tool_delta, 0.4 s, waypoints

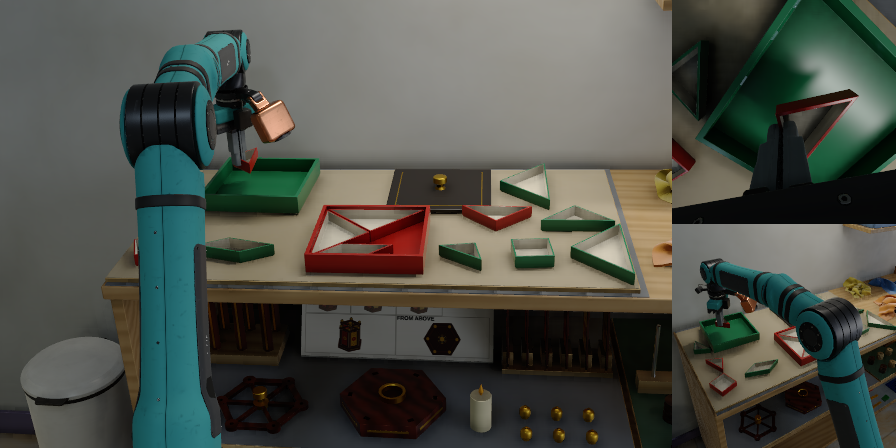R -243 660 1703, 0 100 1, 77 0 64, 2. Camera 1556, -3 43 90, 100 6 0

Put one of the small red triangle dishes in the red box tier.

R325544498500499503498
